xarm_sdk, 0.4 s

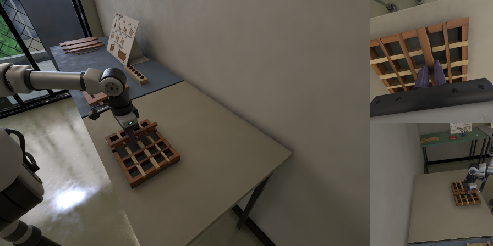R 515 204 66, 0 0 -100, 3 100 0, 13. Base. Camera 391 -282 542, 46 59 -67, 78 -62 -1
arm.set_servo_cartesian([515.3, 204.4, 66.2, -179.9, -0.1, 178.6])
arm.set_gripper_position(102)
base.move(0.0, 0.0, 0.0)

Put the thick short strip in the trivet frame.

arm.set_servo_cartesian([514.4, 204.0, 55.9, -179.9, 0.0, 177.6])
arm.set_gripper_position(1)
